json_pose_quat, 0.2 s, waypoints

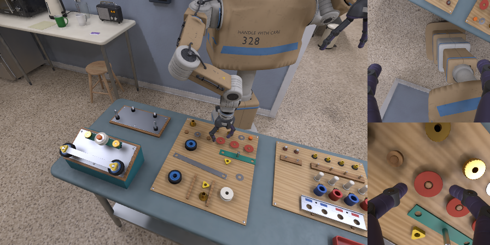R 317 -196 920, 0 0 -100, -17 98 0, 57, tips 0 -37 146, 0 36 147. L 282 202 1341, 0 0 -100, 0 -100 0, 126, tips 0 75 146, 0 -74 147. Base. Camera 915 -449 1653, -70 8 -71, 11 99 0
{"right": {"position": [0.317, -0.196, 0.920], "rotation": [0.002, 0.087, -0.996, -0.002], "gripper": 0.057, "thumb": [0.000, -0.037, 0.146], "index": [0.000, 0.036, 0.147]}, "left": {"position": [0.282, 0.202, 1.341], "rotation": [0.000, 1.000, 0.001, -0.001], "gripper": 0.126, "thumb": [0.000, 0.075, 0.146], "index": [0.000, -0.074, 0.147]}, "base": [0.000, 0.000, 0.000]}

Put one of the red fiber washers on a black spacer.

{"right": {"position": [0.317, -0.196, 0.905], "rotation": [0.000, 0.085, -0.996, 0.000], "gripper": 0.056}}
